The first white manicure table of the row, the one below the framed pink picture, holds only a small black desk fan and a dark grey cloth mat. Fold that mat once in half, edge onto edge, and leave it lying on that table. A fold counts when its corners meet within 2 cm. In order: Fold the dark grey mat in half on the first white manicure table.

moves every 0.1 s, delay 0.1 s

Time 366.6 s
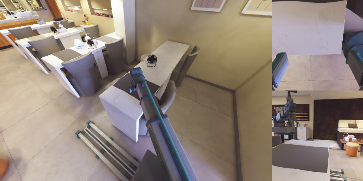C547 R500647377500600500583500444096e507596353

hold
B500502500
B500507500
B500514500
B500522500
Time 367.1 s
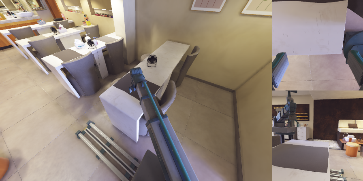C547 R499647377500600500583500444096e507596353

B500529500
B500536500
B500542500
B500548500
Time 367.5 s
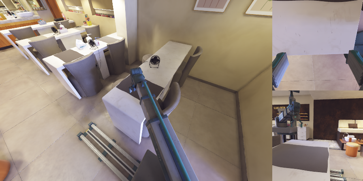C547 R499647377500600500583500444096e507596353

B500553500
B500558499
B500563499
B500567500
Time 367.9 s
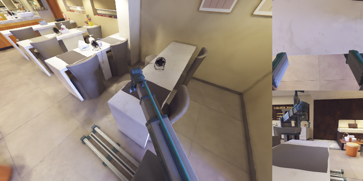C547 R499647377500600500583500444096e507596353

B500570500
B500573500
B500574500
B500575500
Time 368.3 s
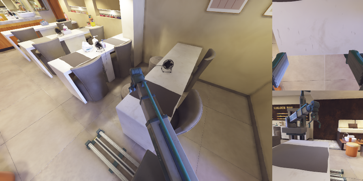C547 R499647377500600500583500444096e510596351

B500576499
B499576499
B499575500
B500572500
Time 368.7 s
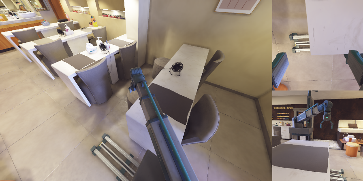C547 R500647376500600500583500444096e511595351

B500570500
B500567500
B500563500
B500559500
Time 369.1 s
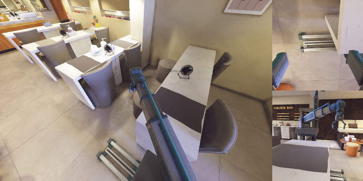C547 R500647376500600500583500444096e507595353

B500554500
B500549500
B500542499
B500536499
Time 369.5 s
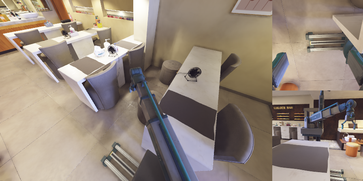C547 R500647376500600500583500444096e507595353

B499529500
B499522500
B500515500
B501508500
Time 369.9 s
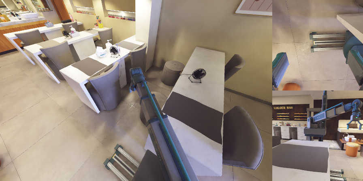C547 R500647377500600500583500444096e507595353

hold
hold
hold
hold
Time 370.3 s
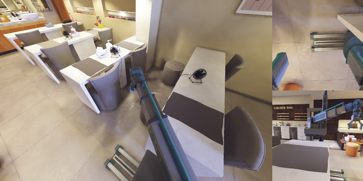C547 R500647377500600500583500444096e507596353

R502502500499500499497
R511508499497500495500
R522517498493500491494
R534527496491501487500
R541532495490501486500
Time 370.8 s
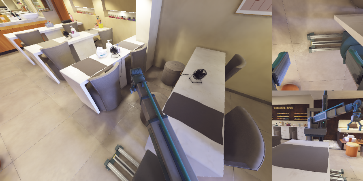C547 R504651376507600495583492444090e508600356

R546535494490501485500
R548535493490501485495
R549535492490501485500
R550535491490501486496
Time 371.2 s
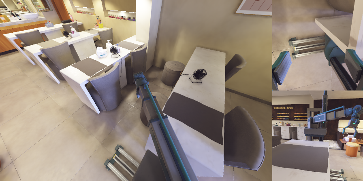C547 R520663374524596483579471445085e514613360

R552535491490500486500
R553535490490500486500
R554534489490500485500
R554534489490501485495
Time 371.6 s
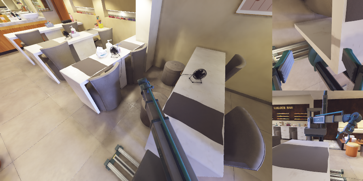C547 R536674371537589473573454449082e520623362

R552532489490501485500
R547529490490501486500
R539523491492500488500
R529517493494500492500
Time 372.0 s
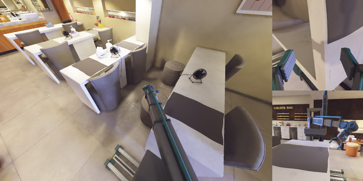C547 R556687367553575461561434456077e530642365

R517510495497500495500
R508504498
hold
hold
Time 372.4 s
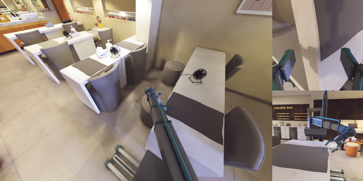C547 R562690365557571458557429459077e532646365

hold
R504505504
R510509507
R514513510
R515513509
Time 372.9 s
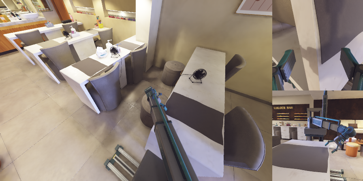C547 R563691366557571458557429458077e533647366

R511512506
R506511502
R502509500
R500506500
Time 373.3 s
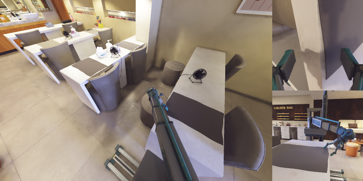C547 R567696369557571458557429458077e537651368

R496503503
R491502506500500500497
R487502509
R486502510
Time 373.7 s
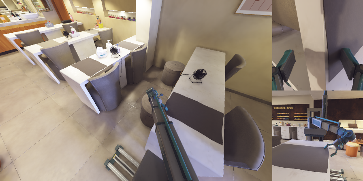C547 R566697370558570458556428459077e535652370

R485502510
R487501509501500502479
R492496506
R498492502501500502461
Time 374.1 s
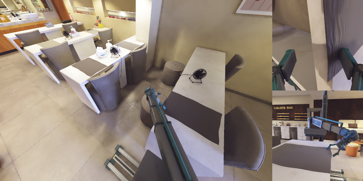C547 R562696373558569458556428459068e531651373

R502491499
R504492498501500502461
R504492498
R503492499501499503475
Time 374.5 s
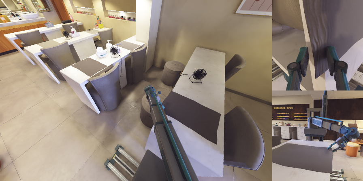C547 R563690372559569457555427459019e532647372

R503492499
R503490498
R502493499
R501493499
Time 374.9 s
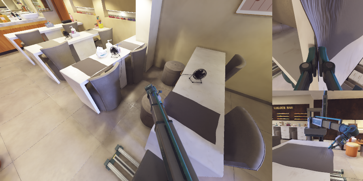C547 R564687371557570458557429459002e534643370

hold
R500498500
hold
hold
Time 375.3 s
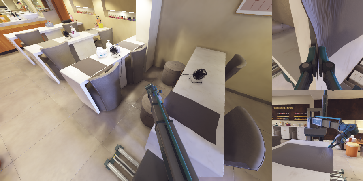C547 R564685371557571458558429459002e534642370

hold
R499497499501502502500
R498493498502504505500
R498488496502506508500
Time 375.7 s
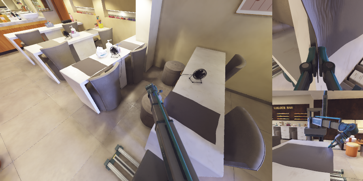C547 R564684371555572458558431457002e535640370

R499485496503506509500
R501481495503505510500
R502478494504504510500
R505473493505503510500
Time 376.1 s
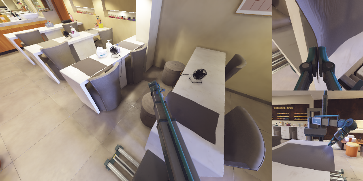C547 R564679369545579457562438452002e539634369

R506470493506503510500
R509466492507502510500
R512464491507501510500
R516461489507500509500
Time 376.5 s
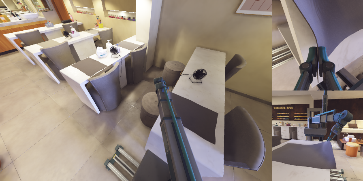C547 R566669367533586462567450446002e546622364

R519459488507499508500
R523458486507498506500
R526459485508498505500
R531460484508498505500
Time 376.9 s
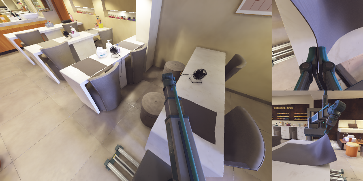C547 R573654362525592470572462443002e556607356

R534463483509498505500
R538467481510498507500
R541472480512499508500
R545480478514500510500
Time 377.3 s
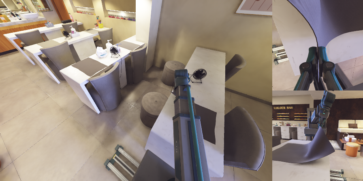C547 R587640355517597484577476440002e572592341

R548487478515501512500
R551496476516502513500
R552502475517502514500
R553509474518502515500
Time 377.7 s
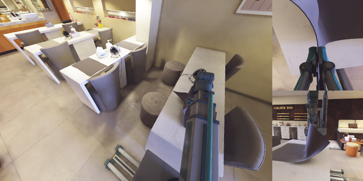C547 R602637349504600500578497437002e588588329

R552514473517501516500
R550519471516500517500
R546521470514498517500
R542523468512495516500
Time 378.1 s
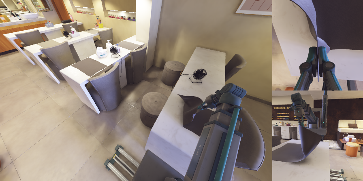C547 R622643338481596521574528439002e617595307

R538524468509493515500
R534526467507491515500
R530527467505490515500
R526527467503489514500
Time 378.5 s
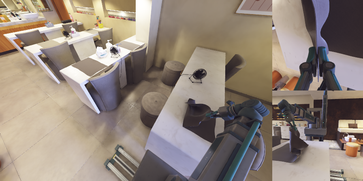C547 R634652326461588528573548450002e636606295

R523527468501490512500
R519528470500491510500
R517528471500493509500
R515528473499495508500
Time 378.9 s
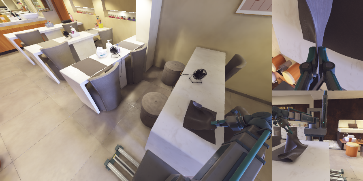C547 R641662316447581524570558459002e650617289

R514528475499498507500
R512527479500501506500
R511527481502504506500
R510526483503506505500
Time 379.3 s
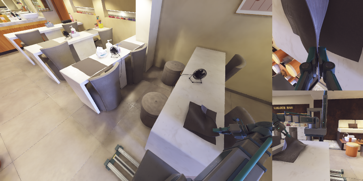C547 R646670308441577524566563460002e656625284

R509525486503508504500
R509523488504511503500
R508522491504513502500
R507521492504514501500
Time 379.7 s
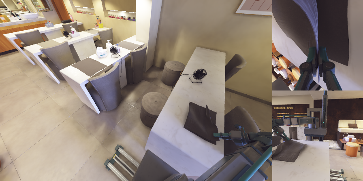C547 R649680303440572535557569455002e660636273

R506519495504514500500
R504513497503510499500
hold
hold
